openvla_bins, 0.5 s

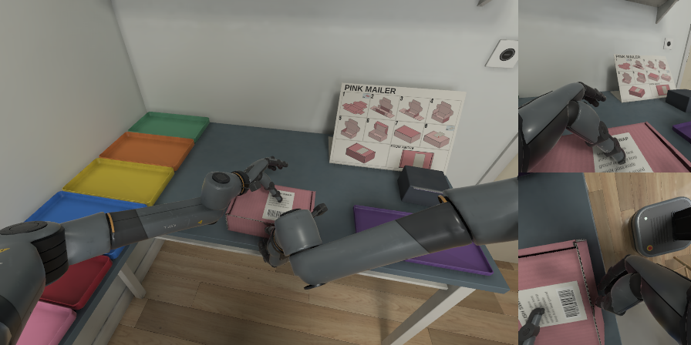R 29 171 665, -41 -16 90, 22 94 26, 10, tips 17 33 124, 25 60 125, 6 60 125, -14 61 121. L 62 27 743, 71 42 57, -13 87 -48, 96, tips 19 9 123, 29 -105 124, 6 -105 125, -18 -105 121. Base. Head 9 41. Camera 1396, 0 -75 -66

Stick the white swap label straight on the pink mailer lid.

128 128 128 128 128 128 28 128 128 128 128 128 128 128 128 128 128 128 128 126 136 119 128 128 128 254 127 130 127 128 128 128 128 128 128 128 128 128 128 128 128 128 128
